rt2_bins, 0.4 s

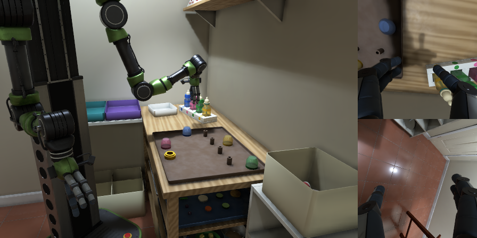R 471 -320 907, 66 -17 -73, 71 -18 68, 126, tips 0 -75 146, 12 74 147, -12 74 147. L 296 621 984, 0 1 -100, -71 70 0, 62, tips 0 40 146, 12 -39 147, -12 -39 147. Base. Camera 994 -642 1350, -51 80 -32, 84 54 0

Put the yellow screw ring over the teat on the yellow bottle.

0 128 128 128 128 128 128 0 128 128 128 128 128 128 128 128 128 157 61 110 129 129 102 130 128 128 128 128 128 128 128 128 128 128 128 128
